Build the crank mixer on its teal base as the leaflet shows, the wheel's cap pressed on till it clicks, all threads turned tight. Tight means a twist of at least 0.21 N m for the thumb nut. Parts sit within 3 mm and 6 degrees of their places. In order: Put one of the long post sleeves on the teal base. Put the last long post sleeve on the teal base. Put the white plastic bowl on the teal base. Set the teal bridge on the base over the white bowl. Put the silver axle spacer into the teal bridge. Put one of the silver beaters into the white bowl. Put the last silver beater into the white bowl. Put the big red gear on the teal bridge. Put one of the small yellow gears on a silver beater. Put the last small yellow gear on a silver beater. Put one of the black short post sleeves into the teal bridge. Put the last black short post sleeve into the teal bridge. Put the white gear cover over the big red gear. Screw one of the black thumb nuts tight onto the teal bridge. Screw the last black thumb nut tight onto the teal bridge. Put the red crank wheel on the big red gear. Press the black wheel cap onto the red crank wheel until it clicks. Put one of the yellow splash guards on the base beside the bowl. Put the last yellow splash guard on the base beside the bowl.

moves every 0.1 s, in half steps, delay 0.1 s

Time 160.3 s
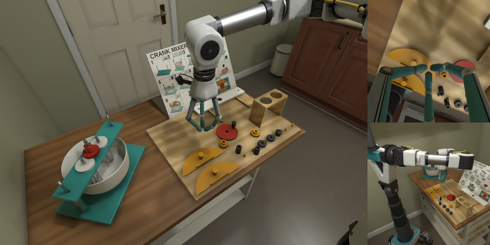C544 R512623370500600500586500551009t500489700i510506700m490505699e595533400

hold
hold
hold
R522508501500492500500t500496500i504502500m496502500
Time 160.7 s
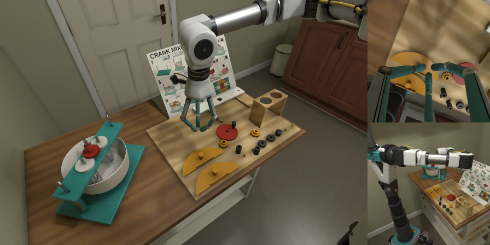C544 R510622370500600500586500551012t500487699i510506699m489506700e591534400

R548520507500482500500t500490500i509505500m491505500
R582536514500468500500i509505500m491505500
R602550520500460500500t500494500
R608560519500456500500
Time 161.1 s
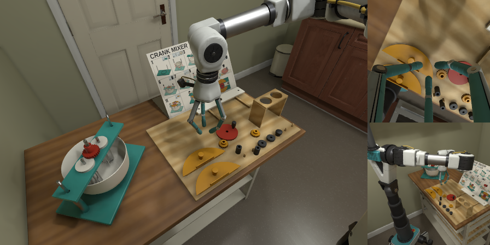C544 R518626371500600500580500560031t500478699i519511699m481511700e597534400

R602568518500460500500
R576570512500470500500
R546564505500482500500
R520544502
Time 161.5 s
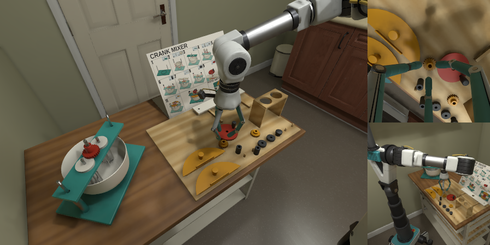C544 R534639374500600500564500576033t500477699i520512699m480511700e613532396

R506522498
hold
hold
hold
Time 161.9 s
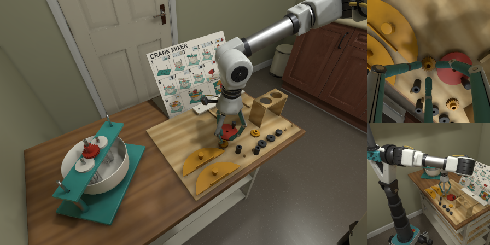C544 R535642375500600500564500577033t500477699i520512699m480511700e613533396

hold
R500508498
R498516498
R500526498
R498526498t500503500i498499500m503499500
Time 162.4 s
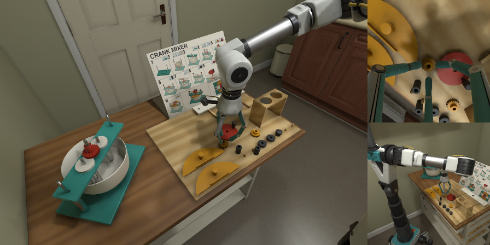C544 R535643375500600500564500577033t500477699i520512699m480511700e612533396

R500520498t500508500i493496500m508496500
Rt500501500i498499500m503499500
Rt500506498i493496498m508495497
Rt500504500i498499500m503498500
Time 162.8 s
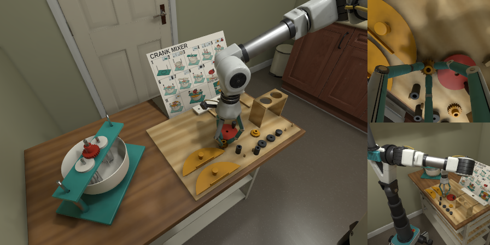C544 R535647375500600500564500577022t500483699i515509699m485509700e611534397

Rt500504500i497498500m503498500
Rt500498501i501501501m498501501
Rt500501499i495497498m505497498
Rt500506497i491494496m509494496
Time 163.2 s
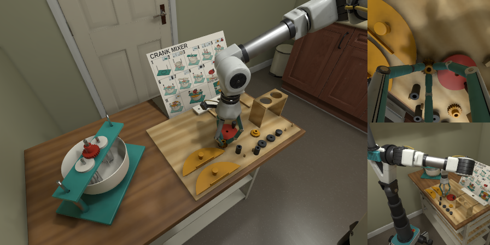C544 R535647375500600500564500577019t500484699i514508699m487508699e611534397

Rt500511496i486492495m514492495
Ri488493496
hold
Rt500508498i491494497m509494497
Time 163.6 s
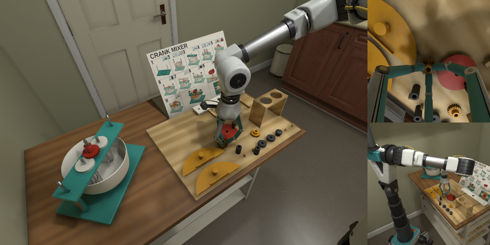C544 R535647375500600500564500577014t500485698i511507698m490506698e611534397

R500484496
R500460496
R486434492i491493497
R464416489502502500500
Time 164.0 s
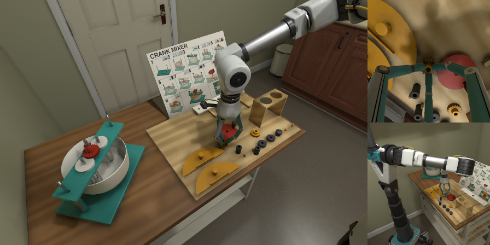C544 R534645375500600500564500577014t500485698i511507698m489506699e611534397

R432416482500506500500
R401428476500508500500t500506498i493495497m507495497e424506518
R379442471500508500500
R369450471500508500500
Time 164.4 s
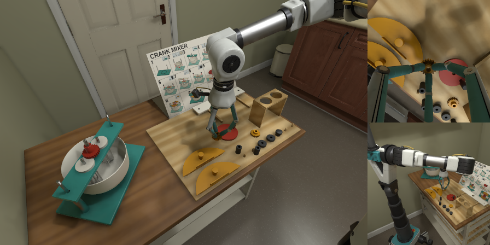C544 R523631372500600500566500575014t500485698i511507699m489506699e601534399

R369454469502510500500
R369454469500510500500
R369456467502510500500
R369456469500510502500e378500489
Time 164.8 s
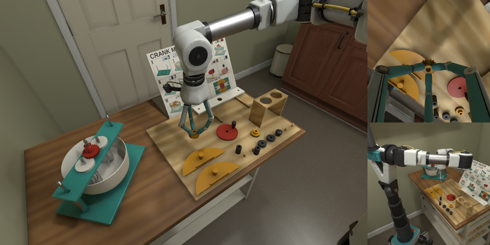C544 R501624368500600500570500572014t500485698i511507699m489506699e579537400

R369456469502510502500
R369454469500510502500
R369454469502508502500
R369454469500508502500
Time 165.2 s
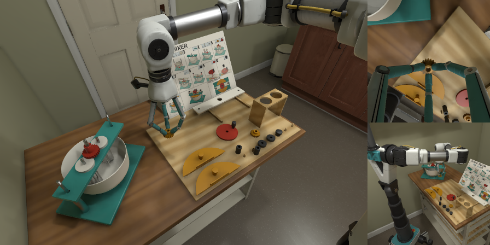C544 R481618365500600500573500568014t500485698i511507699m489506699e563536398

R369454469502508502500
R369454469500510502500
R369454469502510500500
R369454469500510502500
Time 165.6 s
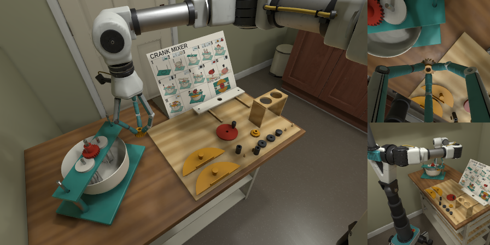C544 R459611360500600500577500564014t500485698i511507699m489506699e542535391

R375458469502510502500i493493497m508495497
R383460471502508502500t500508498i492493496m509494496
R405474476502506502500t500509498i491492496m510493496
R436498484t500508498i492494496m509494496
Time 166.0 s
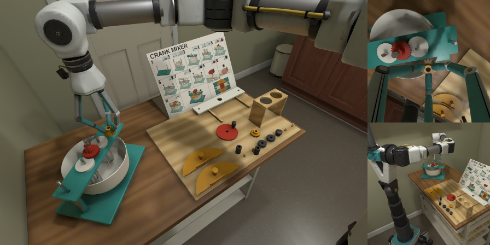C544 R435603356500600500580500559014t500485699i512506698m490506698e520531377

R464512491500502502500t500509497i490493496m510494496
Rt500507498i493495497m507495497
hold
R502500496
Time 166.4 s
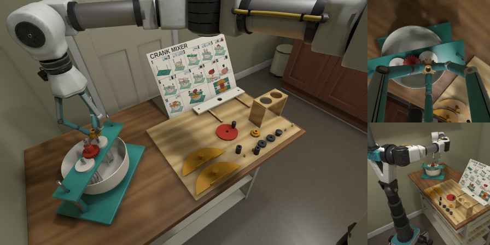C544 R429604355500600500581500558014t500485699i512506698m490506698e516532373

hold
hold
hold
hold
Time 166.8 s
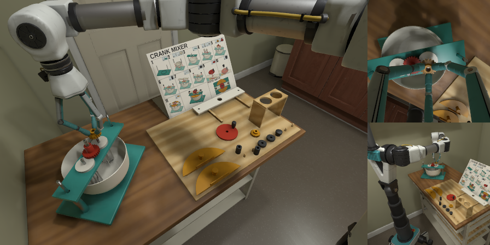C544 R429605354500600500581500558014t500485699i512506698m490506698e516532373

R500500496
R500504496
R498508496
R500510496
R500510496
R502512496
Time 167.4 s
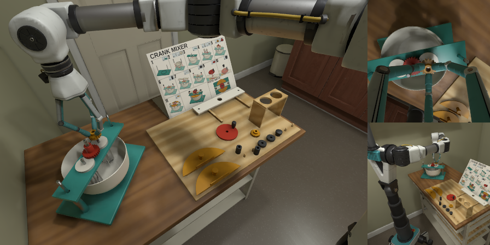C544 R428606354500600500581500558014t500485699i512506698m490506698e516533373

R502512498
R502514498
R502512498
R502512496
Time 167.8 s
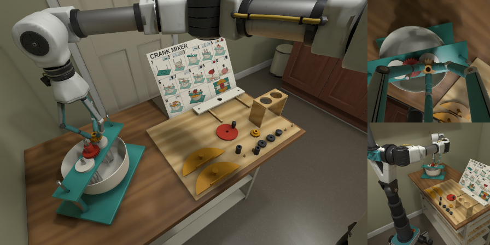C544 R428608354500600500581500558014t500485699i512506698m490506698e516534373

R502512496
R502512496
R502512498
R500512498t500505498i495496498m504496498
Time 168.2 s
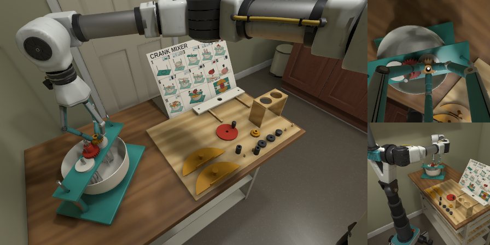C544 R428611354500600500581500558014t500485699i512506698m490506698e516535373

Rt500501500i499499500m501499500
R500506496t500499500i501500500m499500500
Rt500499500i501501500m499501500
Rt500498500i502501500m499501500
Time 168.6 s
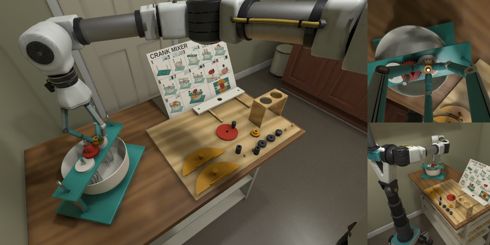C544 R428613354500600500581500558017t500483699i513507699m488506699e516536372

Rt500497500i502501500m498501500
Rt500495500i505502500m494503500
Ri505503500m494504500
Rm495503500
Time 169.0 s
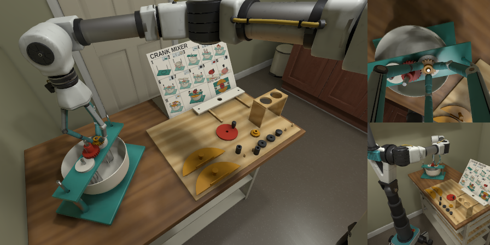C544 R428613354500600500581500558023t500480699i515508699m486508699e516536372

R502492498i502502501
R502472498i501501501m499501501
R504446498
R512430500500504500500t500499500
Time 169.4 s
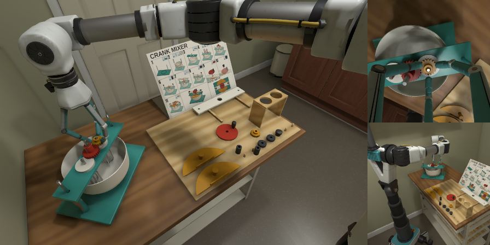C544 R428612354500600500581500558032t500478699i519511699m481511699e516535373

R526430501500506500500
R558454511500514500500
R588482518500522500500
R617502527500528500500
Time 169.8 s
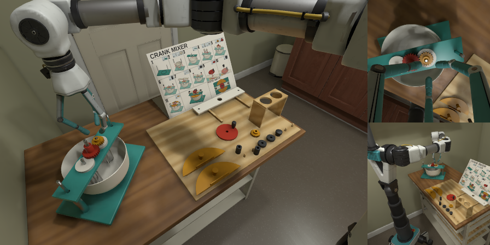C544 R434602355499600500584500554033t500477699i520511700m481511700e523531379

R631512529500532498500
R635516531500534498500
R637518529500534498500
R637518529500534498500e623506557
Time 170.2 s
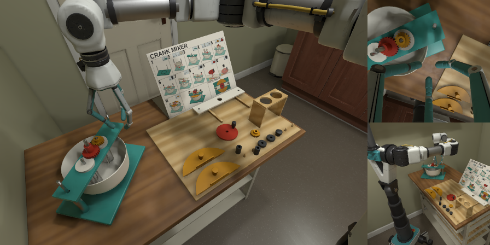C544 R455604361499600501592501538033t500477699i520511700m481511700e542533391

R637518529498534498500e625504549
R637518529498534498500e631502543
R637518529498534498500e633500535
R637518531500534498500
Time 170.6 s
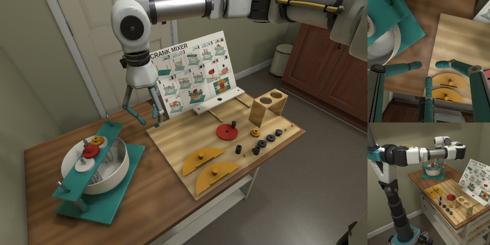C544 R477607366499600500598501519033t500477699i520511700m481511700e564533399

R635518531500534498500
R635518531500534498500
R637518529500534498500
R637516529500534498500
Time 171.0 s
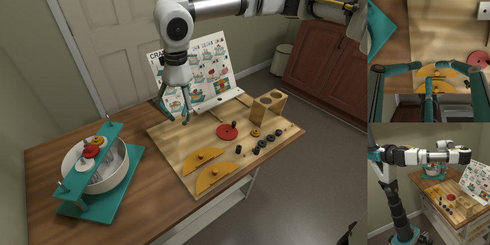C544 R500611371499600501600501500033t500477699i520511700m481511700e587532401

R637516529500534498500
R637516531500534498500
R635518531500532500500
R635518531500534500500
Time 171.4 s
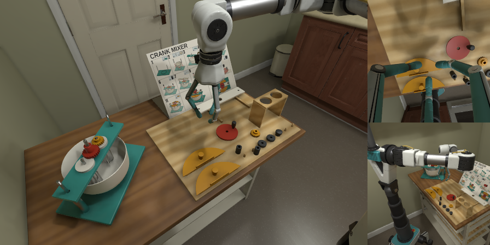C544 R520614376500600501598501482033t500477699i520511700m481511700e605530399

R637518529500534500500
R637516529498534500500
R635516529498534498500e632460427
R633516531500532498500e626464419
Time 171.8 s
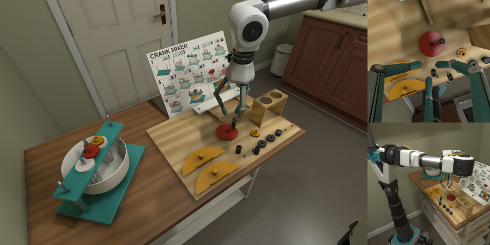C544 R543617381499600500593501463033t500477699i520511700m481511700e629524390

R627520527500532500500e612466415
R605530522500526500500
R576546514500518500500
R540576509500510498500
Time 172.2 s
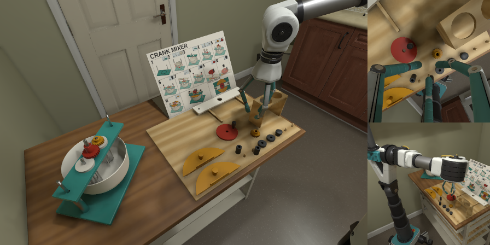C544 R564621385499600500585501447033t500477699i520511700m481511700e648518376

R516602504
R502602500
R500584498
R500550498
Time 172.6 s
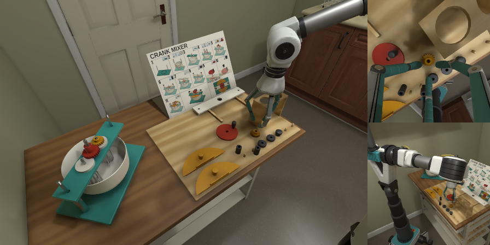C544 R569635387500600500582500443033t500477699i520511700m481511700e646518378

hold
hold
hold
hold
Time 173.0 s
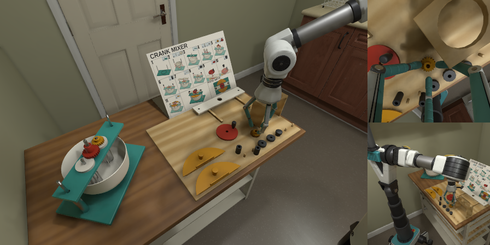C544 R570642387500600500582500443033t500477699i520511700m481511700e643519380

hold
hold
R498498498
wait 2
R498508498
R498516498
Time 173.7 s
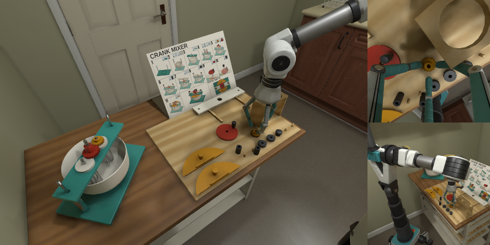C544 R569642387500600500582500443033t500477699i520511700m481511700e643520381

R498524498
R500526498t500502501i497498500m503498500
R500520496t500507501i495497500m505497500
Rt500510500
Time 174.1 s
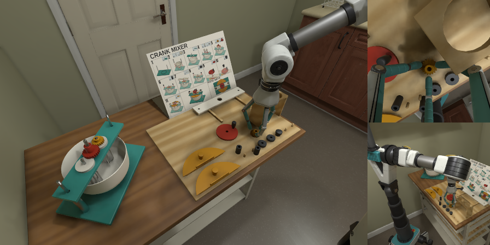C544 R569647387500600500582500443027t500479700i517510700m483510700e640521383

Rt500506500i495497500m505497500
R500500498t500504500i495497500m504497500
R500498498t500504499i494496498m506496498
Rt500509497i490494496m510494496
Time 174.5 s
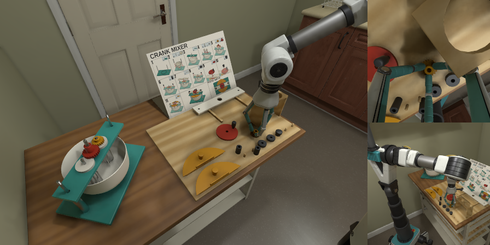C544 R569647387500600500582500443017t500486700i513508700m487507700e640521383

Rt500511496i487492494m514492494
hold
Rt500510496
hold
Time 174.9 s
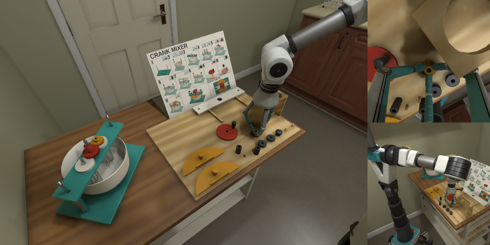C544 R569647387500600500582500443014t500487699i512507699m488507699e640521383

hold
R500472496e518498488
R500444496e535490475
R500406496
